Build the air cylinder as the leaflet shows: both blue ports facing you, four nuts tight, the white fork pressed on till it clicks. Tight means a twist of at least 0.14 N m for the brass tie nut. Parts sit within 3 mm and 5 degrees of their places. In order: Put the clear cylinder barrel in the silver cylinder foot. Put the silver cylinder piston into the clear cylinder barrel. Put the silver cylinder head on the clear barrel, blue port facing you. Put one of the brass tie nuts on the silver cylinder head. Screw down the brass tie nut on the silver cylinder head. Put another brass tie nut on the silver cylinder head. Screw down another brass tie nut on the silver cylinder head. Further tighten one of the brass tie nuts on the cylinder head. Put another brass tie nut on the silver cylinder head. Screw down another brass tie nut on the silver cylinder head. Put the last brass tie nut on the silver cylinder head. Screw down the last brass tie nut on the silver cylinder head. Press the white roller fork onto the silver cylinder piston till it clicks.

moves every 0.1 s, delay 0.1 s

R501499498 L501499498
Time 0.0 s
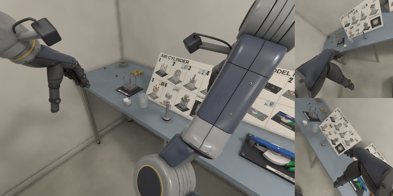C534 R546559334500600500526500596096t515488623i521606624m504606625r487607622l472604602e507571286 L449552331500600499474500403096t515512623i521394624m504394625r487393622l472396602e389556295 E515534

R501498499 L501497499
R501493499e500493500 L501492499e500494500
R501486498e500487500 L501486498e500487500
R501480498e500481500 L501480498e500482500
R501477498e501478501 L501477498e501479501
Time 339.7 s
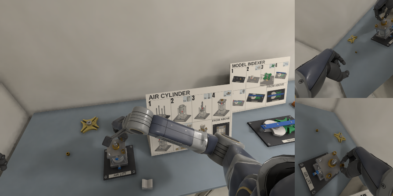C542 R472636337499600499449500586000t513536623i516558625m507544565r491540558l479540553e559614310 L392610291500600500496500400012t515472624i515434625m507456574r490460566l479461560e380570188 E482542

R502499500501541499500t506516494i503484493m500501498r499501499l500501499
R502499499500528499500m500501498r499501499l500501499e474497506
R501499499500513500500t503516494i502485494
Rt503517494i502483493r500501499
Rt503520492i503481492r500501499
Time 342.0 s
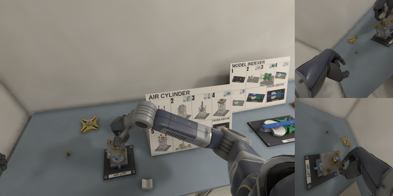C542 R472636337501600500408501539009t516530624i515563625m507545563r490542556l478542551e570605314 L392610291500600501496501400012t515472624i515434625m507456574r490460566l479461560e380570188 E482542

R501499500499452501500m500499505r500499504l501498506
R501499500500450501500m500499508r500500503
R501499500500447501500r500500502l500500503
R500499499499457501500i500501500m499500505r500500502l500500502e472483517
R500498498500479501500r500500502l500500502
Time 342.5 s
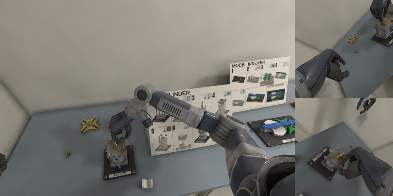C542 R472636337500600500414500450010t515529624i515564626m507543572r490540562l479540557e560597322 L392610291500600500496500400012t515472624i515434625m507456574r490460566l479461560e380570188 E482542

R501499499r500500502
R502499499500500500500m500500501r500500502
Rr500500502
hold
R501500499t499505500i500494500
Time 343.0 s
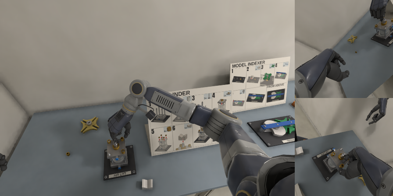C542 R472635337499600500419499441010t515529624i515565626m506543574r490540565l479539559e560596323 L392611291500600501496501400012t515472624i515434625m507456574r490460566l479461560e380570188 E482542

hold
R501500499500501500500t500505500
R501500499500502500500i501496499
R501500499500509500500t501511496i502489496m500500498r500500498l500500499
R501500499500522500500t502517494i503483493m500500497r500500497l501500497
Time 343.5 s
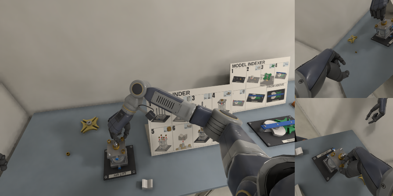C542 R472636337500600500417500444003t515533625i516558625m506543574r490540566l479539559e560596323 L392611291500600500496500400012t515472624i515434625m507456574r490460566l479461560e380570188 E482542

R502500499500534500500
R502500499500544500500t503519493i503482493m500500497r500500497
R502499499500550500500t504521491i504480491m500500497r500500497l500500498e515522480
R502499499500551500500t504522492i504479491m500500497l500500498
R501499499500551500500t504520493i504479491m500500497r500500497l500500498
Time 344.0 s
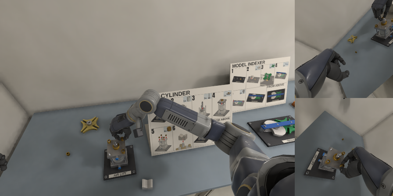C542 R472636337500600499403500525000t514536623i516558625m506544569r490540561l479540555e570606313 L392610291500600500496500400012t515472624i515434625m507456574r490460566l479461560e380570188 E482542

R501500499501552499500t504519493i504480491m500500497l500501498
R501500499501552499500t504518493i503481492m500500497r500501497l500501498
R501500499500552500500t504516494i503483493m500500497l500501498
R502500499500550500500t504515495i502484494m500500497l500501498e461503507
R502500499500544499500t504515495i503485494r499501499
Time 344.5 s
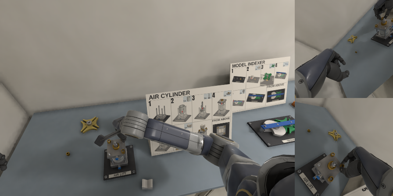C542 R472636337499600499456500590000t514535624i516557625m506544565r490541558l479541552e560613311 L392610291500600500496500400012t515472624i515434625m507456574r490460566l479461560e380570188 E482542

R502499499500536499500t504514495m500501498r499501499e465497506
R501499498500520499500l500501499
Rr500501499
R501499499500501499500
Rt503516495i502483494r500501499
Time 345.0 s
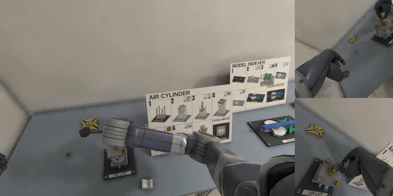C542 R472636337499600500497500600001t515535624i517558625m506545563r490542556l478542551e547613313 L392611291500600500496500400012t515472624i515434625m507456574r490460566l479461560e380570188 E482542

Ri502483493
Rt502512496i501488495
R502500499t501503499i501496499
R502500499500495500500t500499500i501501500
R502500499500478500500t500498500i500502500
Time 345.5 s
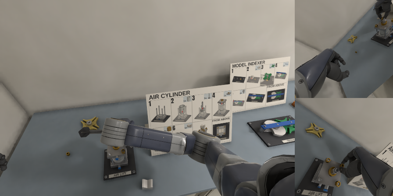C542 R472636337500600500495500600003t515534624i516559625m506545563r490543556l478542551e547613313 L392611291500600500496500400012t515472624i515434625m507456574r490460566l479461560e381570188 E482542

R501500499500462500500t500497500i500503500e536497498
R502500499500455500500t500496500i500503500
R502499499500453500500t500497500
R501499499500453501500t500499500e533488500
R501500499500453501500
